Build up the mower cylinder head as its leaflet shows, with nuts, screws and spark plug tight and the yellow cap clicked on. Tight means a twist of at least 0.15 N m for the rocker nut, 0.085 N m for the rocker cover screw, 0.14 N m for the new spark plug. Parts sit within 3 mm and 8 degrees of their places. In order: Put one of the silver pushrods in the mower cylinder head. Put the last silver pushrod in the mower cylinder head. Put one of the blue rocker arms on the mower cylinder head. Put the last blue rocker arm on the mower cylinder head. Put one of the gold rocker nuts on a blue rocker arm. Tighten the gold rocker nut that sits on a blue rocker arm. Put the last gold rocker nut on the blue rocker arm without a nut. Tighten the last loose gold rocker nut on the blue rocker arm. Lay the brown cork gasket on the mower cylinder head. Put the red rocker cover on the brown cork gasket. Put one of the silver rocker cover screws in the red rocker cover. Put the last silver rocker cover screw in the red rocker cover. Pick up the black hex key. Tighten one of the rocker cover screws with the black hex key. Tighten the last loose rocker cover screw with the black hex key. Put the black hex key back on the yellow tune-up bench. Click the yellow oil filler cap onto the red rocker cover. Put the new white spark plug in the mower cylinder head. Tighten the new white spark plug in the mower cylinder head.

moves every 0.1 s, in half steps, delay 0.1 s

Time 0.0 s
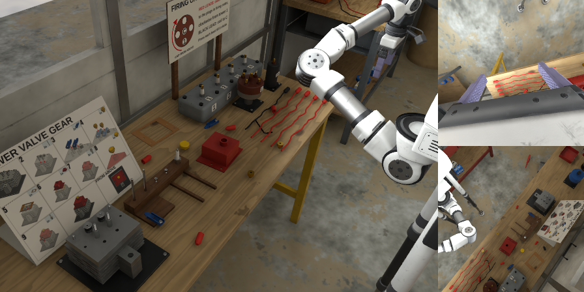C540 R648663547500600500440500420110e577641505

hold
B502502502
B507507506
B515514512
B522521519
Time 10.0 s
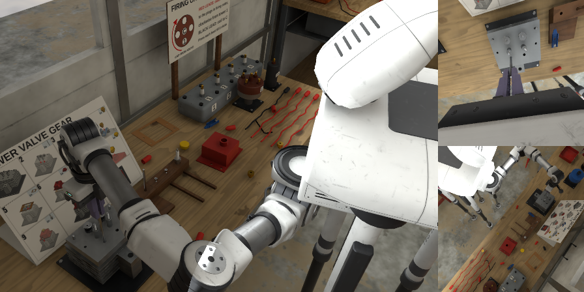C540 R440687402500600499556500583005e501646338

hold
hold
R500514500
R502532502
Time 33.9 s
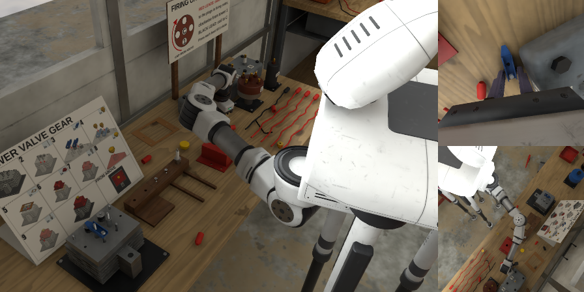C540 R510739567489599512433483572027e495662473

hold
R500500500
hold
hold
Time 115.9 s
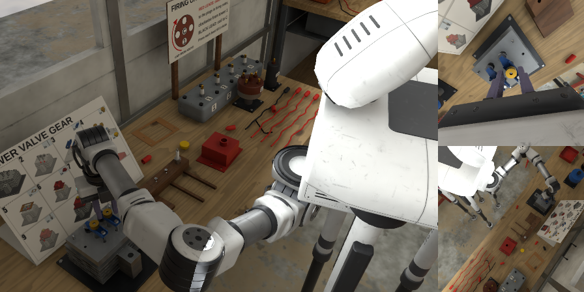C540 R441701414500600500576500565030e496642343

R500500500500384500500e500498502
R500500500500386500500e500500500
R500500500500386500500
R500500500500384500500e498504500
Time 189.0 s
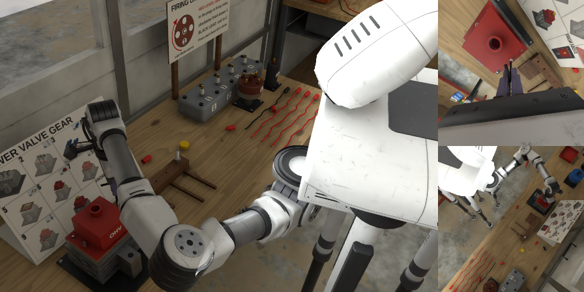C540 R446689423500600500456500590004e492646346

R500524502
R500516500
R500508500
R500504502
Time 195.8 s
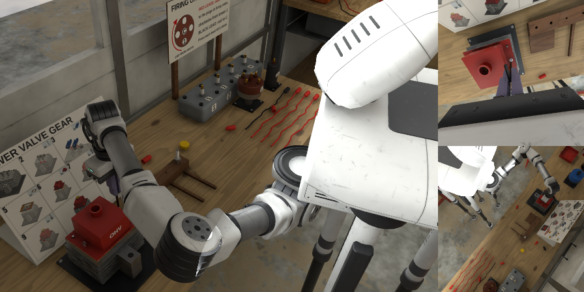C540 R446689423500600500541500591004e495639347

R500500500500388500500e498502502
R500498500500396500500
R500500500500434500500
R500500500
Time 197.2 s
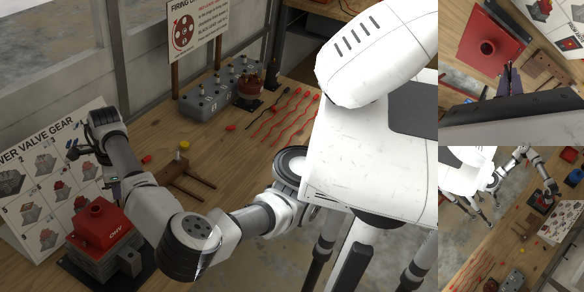C540 R446694423500600500472500596004e495639347

R500504500
R500506500
R500506500
R500508500
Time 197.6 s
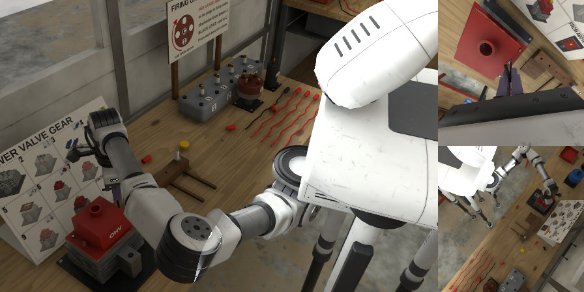C540 R446695423500600500472500596004e495639347

hold
R500510500
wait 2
R500504498
R500498498e498506500
hold
R502498500
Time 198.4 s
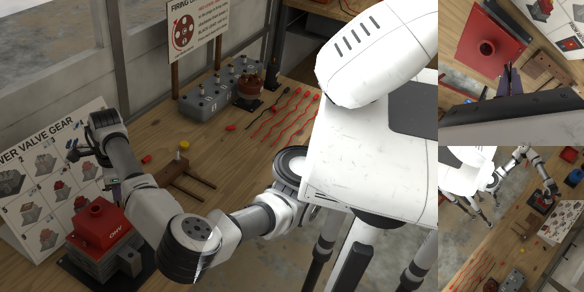C540 R446694423500600500472500596004e495640347

R502500500
R500502500
R500506500
R500508500
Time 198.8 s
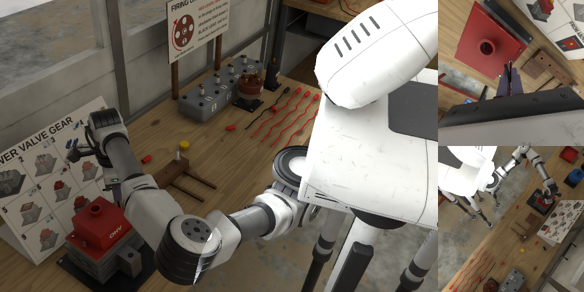C540 R446695423500600500472500596004e495640346

hold
hold
hold
R498500500500522500500
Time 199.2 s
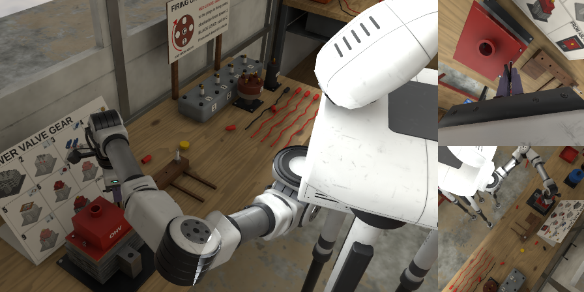C540 R446695423500600500472500596004e495640346

R498502500500550500500
R498502500500582500500
R498502500500606502500
R498502500500616502500
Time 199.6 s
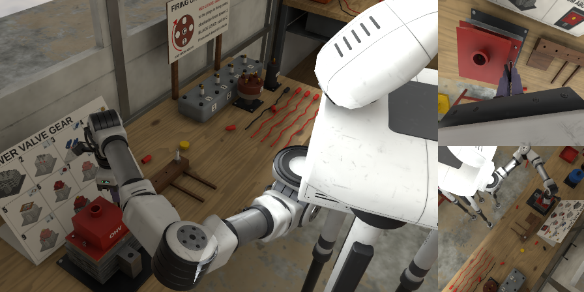C540 R446695423501600500528500596004e493645346

R498502500500618500500
R498502500500620500500
R498502500502620500500
R500502500502618500500e500506498
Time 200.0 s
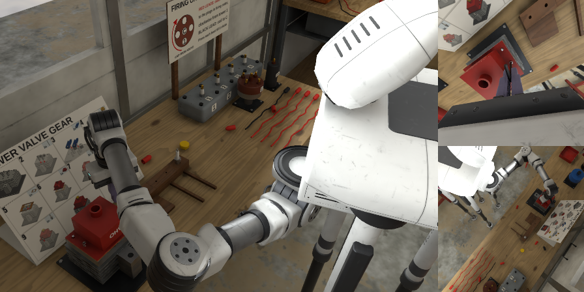C540 R446695422500600499592500539004e490652346

R500500502502618500500
R500500502500620500500e502494500
R500500502500620500500e502492500
R500500500502620500500
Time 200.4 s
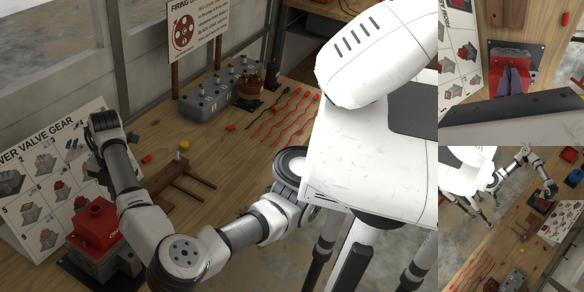C540 R446696422499600500582500443004e491651346

R500500500502620500500e500502500
R500500500500618500500e502494500
R502500502500618500500e498502502
R500500502500620500500e500494502
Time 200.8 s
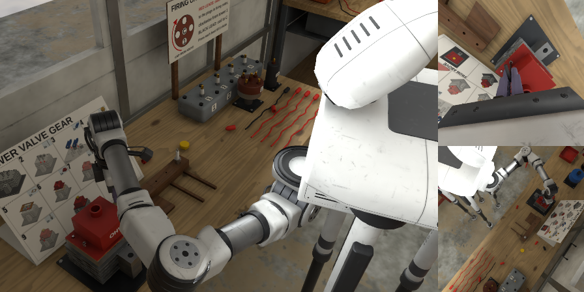C540 R446696423499600500518501402004e491652345

R500502500500620498500
R502502500500618500500
R502502500498610500500
R502502500498570500500
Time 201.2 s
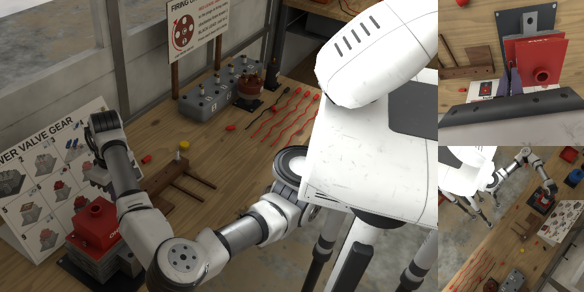C540 R446696423500600500437500423004e489655346

R500502498500526498500
hold
hold
R500492498498494500500
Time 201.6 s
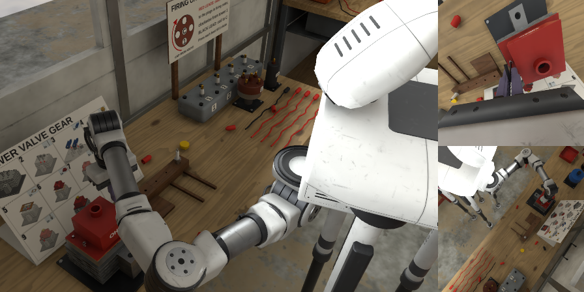C540 R446696423500600501428501431004e489657346

R500484498498480500500
R502480498498444500500
R502482500500408500500
R500484500500392500500e514456501
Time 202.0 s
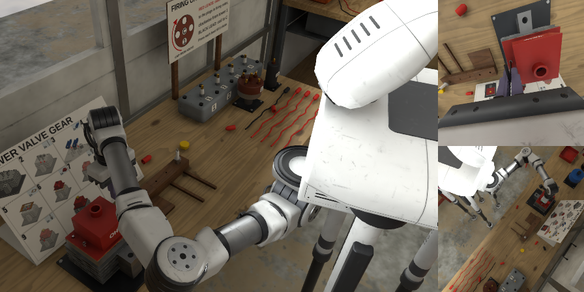C540 R446692423500600500460500408004e490652346

R498484500500388500500
R500486500500388500500
R500492500502388500500
R500498500500388500500
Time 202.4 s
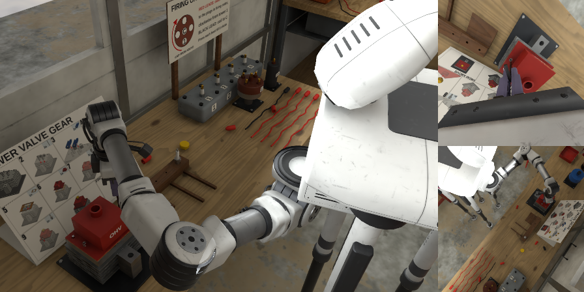C540 R446690422500600500542500409004e493643347

R500498500500388500500e508476504
R500500500500388500500e504490500
R500500498502388500500e506492498
R500500498500388500500e502500498
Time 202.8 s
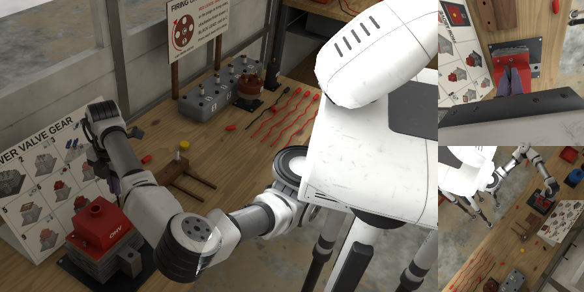C540 R446689422500600500596500471004e495639347

R500498500500388500500e500500500
R500500502500388500500e498504500
R500500500500388500500e500500500
R500500500500388500500e498504500
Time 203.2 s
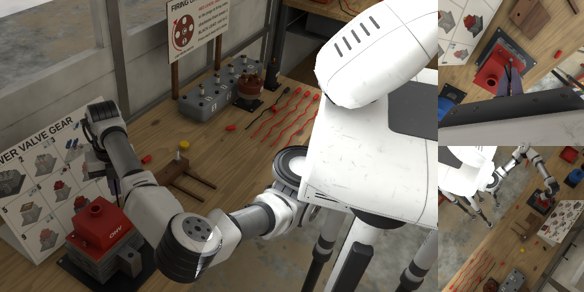C540 R446689423500600500585500552004e495639347

R502500500500388500500e500500500
R502500500500388500500e498504500
R500500500498388500500
R500500500500388500500e500500502
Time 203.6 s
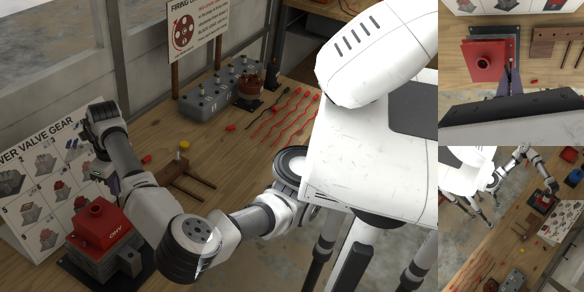C540 R446689423500600500518500598004e495638347

R500500502500396500500e500502500
R500500500500434500500
hold
R500500500500496500500
